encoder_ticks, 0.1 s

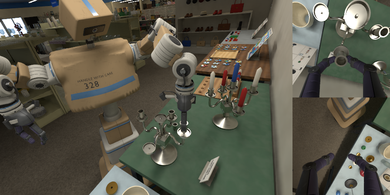R joints 146 52 -122 133 -77 31 115, 288 -326 261, 0 0 -100, 62 78 1, 36, tips 0 -27 146, 0 26 146. L joints 119 -1 -137 51 -71 50 97, 514 198 244, 0 0 -100, -75 66 0, 23, tips 0 20 146, 0 -20 146. Torso joints 483. Base. Camera 833 -77 637, -78 33 -53, 45 88 -12
3703,2635,655,3567,1170,2397,3353,36,0,-27,146,0,26,146,3404,2039,494,2624,1240,2617,3153,23,0,20,146,0,-20,146,483,0,0,2048

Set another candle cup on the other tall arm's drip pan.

3703,2635,655,3567,1170,2397,3353,36,0,-27,146,0,27,146,3401,2046,501,2632,1240,2606,3156,9,0,3,139,0,5,135,483,0,0,2048
